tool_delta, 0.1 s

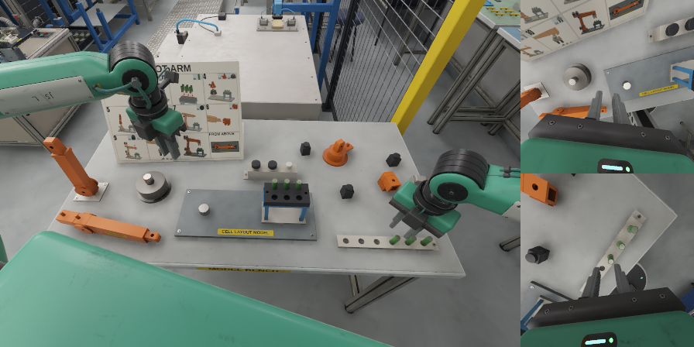R 337 538 254, 1 100 1, 67 0 -74, 27. L -217 430 403, 1 100 0, 89 0 -46, 20. Base. Head 17 52. Camera 623, 0 79 61, 100 0 0

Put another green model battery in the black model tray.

R503508511500498498500 L500500500 B500500500 E499500
